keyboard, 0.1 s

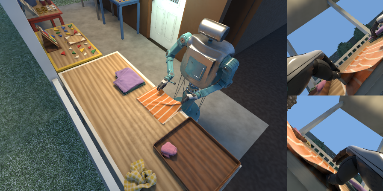R 206 1129 1008, -50 62 -60, -39 -78 -48, 43, tips 15 18 124, 21 76 125, 4 76 125. L 399 1091 828, -66 70 -29, 64 72 29, 0, tips 13 -38 126, 19 -50 125, 4 -48 126. Base. Camera 1970, 3 77 64, 100 -4 0

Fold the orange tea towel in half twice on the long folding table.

R> a4 w5 L> d1 f3 q1
